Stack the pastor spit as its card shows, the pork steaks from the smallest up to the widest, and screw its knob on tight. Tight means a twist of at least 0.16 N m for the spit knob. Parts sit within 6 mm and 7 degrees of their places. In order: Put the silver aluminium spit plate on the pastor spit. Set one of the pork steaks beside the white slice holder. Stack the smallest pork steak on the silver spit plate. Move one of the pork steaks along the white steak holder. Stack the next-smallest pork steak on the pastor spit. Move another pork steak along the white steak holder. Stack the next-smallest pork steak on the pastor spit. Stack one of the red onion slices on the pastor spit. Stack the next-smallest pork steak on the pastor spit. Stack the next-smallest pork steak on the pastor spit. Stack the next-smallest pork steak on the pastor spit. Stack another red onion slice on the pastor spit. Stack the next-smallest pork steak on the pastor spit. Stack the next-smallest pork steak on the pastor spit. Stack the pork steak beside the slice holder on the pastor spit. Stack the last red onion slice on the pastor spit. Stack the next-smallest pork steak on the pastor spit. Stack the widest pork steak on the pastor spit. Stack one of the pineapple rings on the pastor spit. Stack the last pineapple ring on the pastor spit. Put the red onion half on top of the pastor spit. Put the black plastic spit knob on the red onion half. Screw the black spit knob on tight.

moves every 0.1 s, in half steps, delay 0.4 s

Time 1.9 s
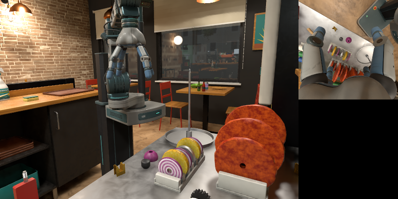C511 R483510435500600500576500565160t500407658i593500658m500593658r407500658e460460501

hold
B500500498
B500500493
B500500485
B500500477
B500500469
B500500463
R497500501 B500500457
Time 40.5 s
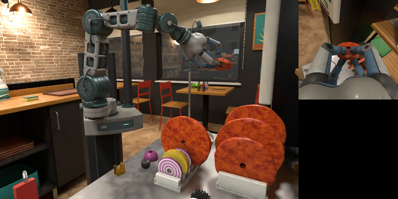C511 R564500461582551527503543410020t500481655i520500656m500520655r480500655e449460462

R458522549527496481500i461498470r538498472
R495524531i461498470r538498472
R510518515504498499500i461498470r538498472
R504506507501498499500i461498470r538498472
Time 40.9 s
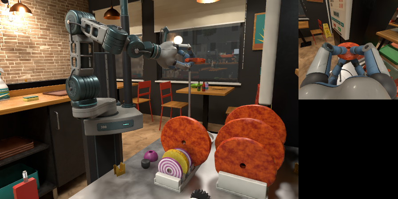C511 R540500471589518542521566428020t500481655i520500656m500520655r480500655e430460465

Ri461498470r538498472
Ri461498470r538498472
Ri461498470r538498472
R501508501i461498470r538498472
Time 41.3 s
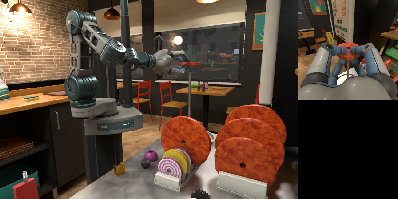C511 R538503477589509544526570434020t500481655i520500656m500520655r480500655e431460463

R501522504500500497500i461498470r538498472
R500532506500500494500i461498470r538498472
R500534503i461498470r538498472
R500532500i461498470r538498472e517514480
R500532500i461498470r538498472e515518481
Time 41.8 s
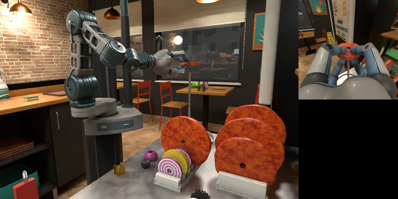C511 R538504477589509545526570434020t500481655i520500656m500520655r480500655e432460463

R497542500499500501500i460498470r538497472e518522481
R500560500499500504500i460498470r538497472
R500580500497500506500i460497470r538497472
R500602500497500509500i461497469r538497471
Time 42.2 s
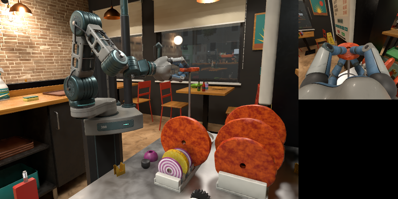C511 R538511478589507545528570434020t500481655i520500656m500520655r480500655e437462458

R501614499496500510500i460497469r538497471
R500618500494500511500i460497469r538497471
R500618500494500511500i460497469m500463473r538497471
R500618500496500510500i460497469r538497471
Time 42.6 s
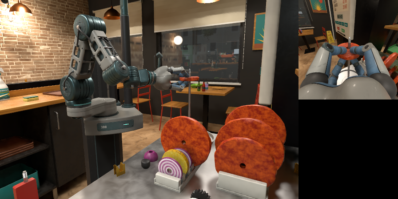C511 R538523478589509545526569433020t500481655i519500656m500520655r480500655e443467453

R499610501496500510500i460497469r538497471e544578470
R499596501496500507500i460497469r538497471e531568480
R499574501497500506500i460497469r538497471
R500554500i460497469r538497471
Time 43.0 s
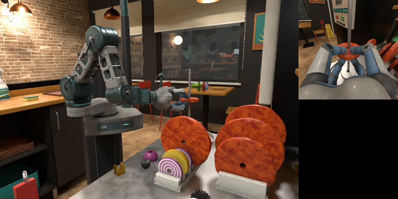C511 R538547478588517544521569431020t500481655i519500656m500520655r480500655e457480444

R499534499i460497469r538497471
R499514499i460497469r538497471
Ri460497469r538497472
Ri460497469r538497472
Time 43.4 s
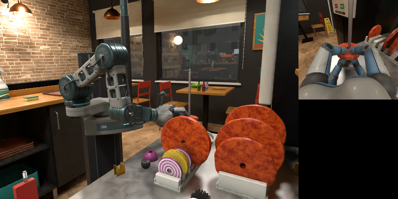C511 R538568478587523544518568429020t500481655i519500656m500520655r480500655e465495439

Ri460497469r538497471
Rt500519489i468497478m500471481r531497480
Rt500507497i488499494m500489495r511499495
Rt500499500i501500500m500501500r499500500
